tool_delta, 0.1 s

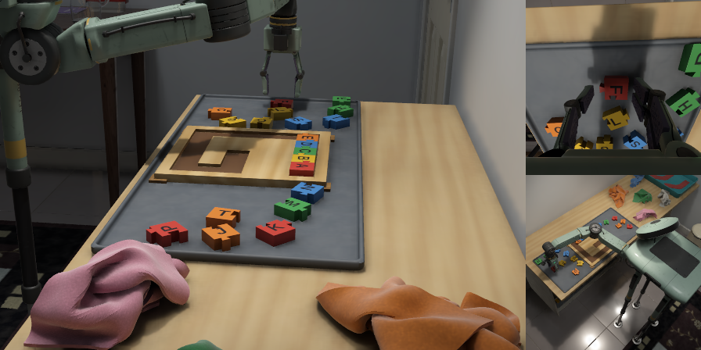R 51 461 1891, 0 100 0, 99 0 -14, 64. Base. Camera 517, 0 34 94, 100 -1 0

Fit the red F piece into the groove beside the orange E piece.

R499500502500500500500 B500500500
